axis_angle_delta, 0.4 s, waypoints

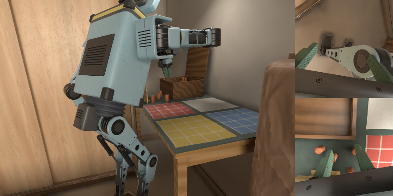R 348 -103 951, 26 -10 -96, -36 -93 0, 46. L 93 234 463, 24 -43 -87, 9 -88 46, 110. Base. Camera -558 -711 1073, 72 65 -24, 66 -75 -6

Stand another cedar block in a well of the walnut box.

right position: -4.1 -1.5 -9.1; rotation: -0.07 0.48 0.87 1.0
left position: 0.0 0.0 0.0
base: 0.0 0.0 0.0
